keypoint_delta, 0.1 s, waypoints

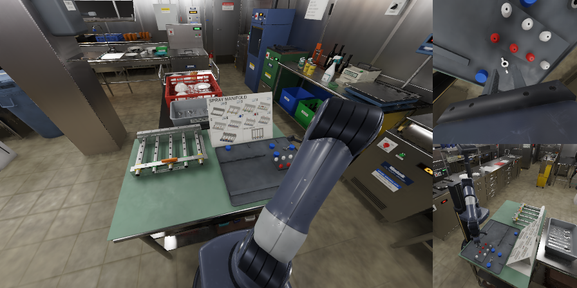R 409 592 452, 0 100 0, 55 0 83, 30. Base. Camera 657, 0 69 72, 100 0 0

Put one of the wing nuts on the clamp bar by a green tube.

R499504500501501501500501501 B500500500
